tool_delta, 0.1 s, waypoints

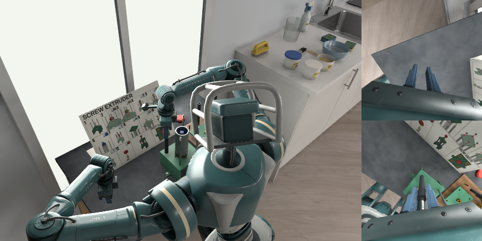R -45 888 877, -1 100 0, -4 0 100, 22. L -259 1006 636, 0 100 1, -13 -1 99, 22. Base. Camera 1090, 1 68 73, 100 -2 0

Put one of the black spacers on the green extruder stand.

R500500500500500500506 L500501500 B500500500
